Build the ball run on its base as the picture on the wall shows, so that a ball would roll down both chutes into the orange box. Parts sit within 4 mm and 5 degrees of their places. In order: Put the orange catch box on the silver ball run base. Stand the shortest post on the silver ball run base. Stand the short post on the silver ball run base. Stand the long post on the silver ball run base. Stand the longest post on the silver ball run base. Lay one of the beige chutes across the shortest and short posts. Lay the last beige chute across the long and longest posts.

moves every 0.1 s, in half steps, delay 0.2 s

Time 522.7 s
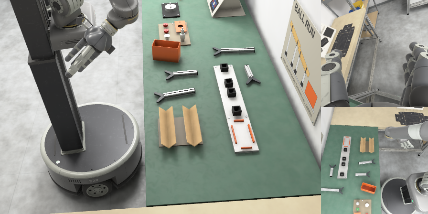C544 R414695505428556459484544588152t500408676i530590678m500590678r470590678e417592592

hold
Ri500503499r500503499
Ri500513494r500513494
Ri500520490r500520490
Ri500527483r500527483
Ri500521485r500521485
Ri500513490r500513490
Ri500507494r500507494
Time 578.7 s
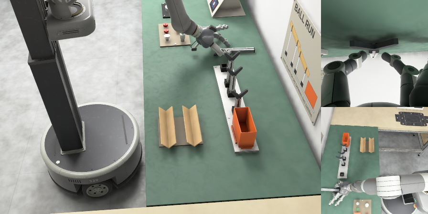C544 R572762618582558505501490599033t500470675i530624657m500527678r470625657e477632631

Rt500504501m500496501
Rt500504501m500496501
Rt500504500m500495500
Rt500505500m500494500
Rt500505500m500494500
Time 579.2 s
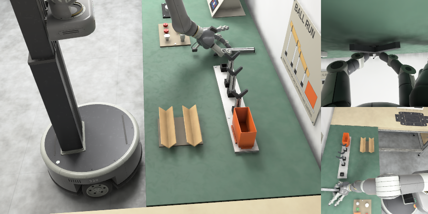C544 R572763618582558505501490599022t500476676i530624657m500521678r470625657e477633631

Rt500504498i500499501m500493497r500499501
Rt500512495i500494505m500480491r500494505
Rt500516493i500493506m500475488r500493506
Rt500510496i500492506m500484493r500492506
R500500500i500492506m500486494r500492506
R500496500i500492506r500492506
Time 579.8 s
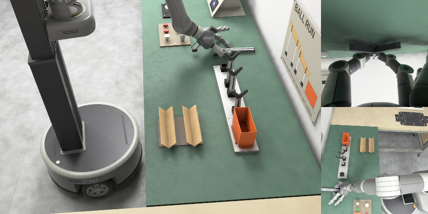C544 R572763618582558505501490599014t500479676i530620661m500517678r470620661e477633631

R500478500i500492505m500485494r500492505
R500456500502502502500i500492505r500492505
R500438498508508509500t500510496i500492505m500483493r500492505
R501432494515516515500i500492505r500492505
R501434487521520520500t500513495i500492504m500480491r500492504
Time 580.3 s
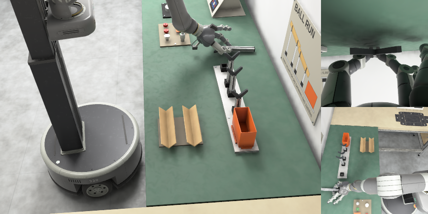C544 R573760618582558505501489599015t500479676i530609669m500517678r470609669e476629630

R499442484521520524500t500515494i500494503m500477489r500494503
R499446476521520524500t500517493i500495502m500474487r500495502
R498448472521520522500t500519492i500496502m500471485r500496502
R495452468523520524500t500521490m500468483
R495454466523520524500t500521491
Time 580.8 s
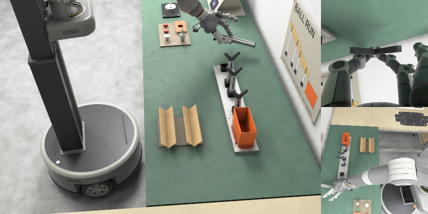C544 R572742614570571503522474594014t500479675i530597675m500517678r470597675e467612618

R496456460521520524500
R494460460521520522500
R491464459523520522500
R491468459523520524500
R491470459523520524500
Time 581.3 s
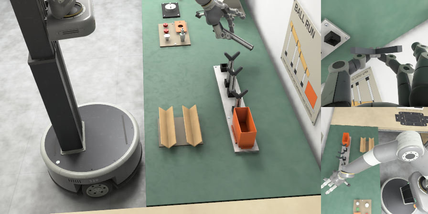C544 R570730605554584506547464581013t500480675i530594677m500516677r470594677e460605594

R492474463523520524500
R492478463523522524500
R492480461523522522500
R492484463523520522500
R493488465523520524500
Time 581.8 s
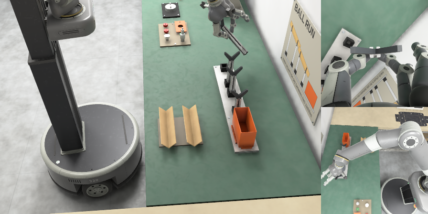C544 R567723594537592515570462561013t500480675i530594677m500516677r470594677e457608579

R495490468523520524500
R496492470521520522500
R496496472521522522500
R497498474521522522500
R499502476521520522500
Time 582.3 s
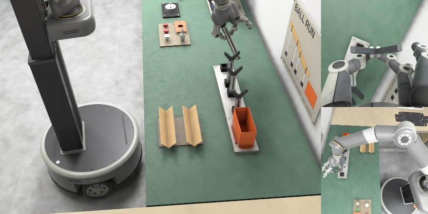C544 R565719585522593529587468537013t500480675i530594677m500516677r470594677e460615572

R499504478523520522500
R498506482523520522500
R499508484521520522500
R500510490521520522500
R501512494519520521500
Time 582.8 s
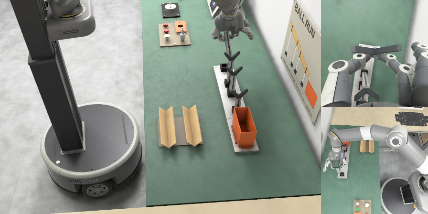C544 R564719579510589545598483513013t500480675i530594677m500516677r470594677e465627567

R501510496516516517500
R500506498510510510500
R500504498505504505500
hold
hold
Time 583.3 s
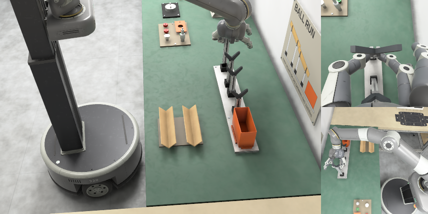C544 R564722577503582557600499496013t500480675i530594677m500516677r470594677e470639565

hold
R498510502498500498500
R499522504495498497500
R500526502
R500526500
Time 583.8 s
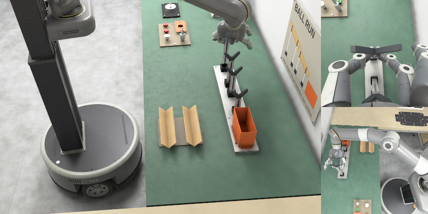C544 R564723577503582557600499496013t500480675i530594677m500516677r470594677e470640564

R500526500
R500524500
R500520500
R498514500
R500506500
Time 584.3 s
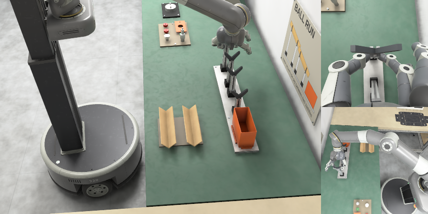C544 R564730578503583556600498497013t500480675i530594677m500516677r470594677e471643564

R500502500
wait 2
Rt500516494m500475489
R500500500t500505498m500491497
Rt500499500m500501500
Rt500498500m500502500
Rt500497500m500503500
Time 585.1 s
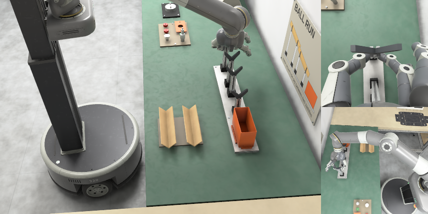C544 R564732578503583556600498497016t500479675i530594677m500518678r470594677e471644564

Rt500496500m500503500
Rt500487500i500515492m500513500r500515492
Rt500489500i500519489r500517491
Ri500519489r500517490
Ri500516489r500515489
R499498496i500511491r500513490
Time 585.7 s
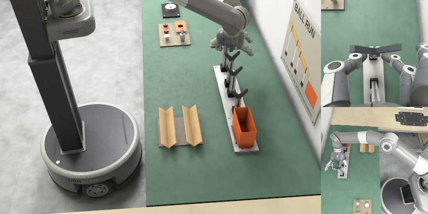C544 R564732578503583556600498497037t500468675i530606671m500529678r470606671e471644564

R500490480i500507494r500509492
R500478461498502498500r500505496
R500464453495512497500i500502498
R498452453493522495500
R493452469490528492500
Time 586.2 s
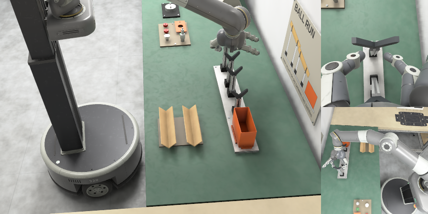C544 R564730573504583556600498496044t500465675i530624658m500532678r470623658e471644563

R490460482488532490500
R485464487486534493500
R482466483486534493500
R479468476484534493500
R473470471483534495500
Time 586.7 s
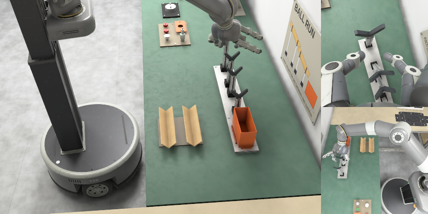C544 R563719565523587544595490470044t500465675i530624657m500532678r470625657e459622562

R469472468483534495500
R465476460483532495500
R455476450481532498500
R447478444479532498500
R438482439479530498500
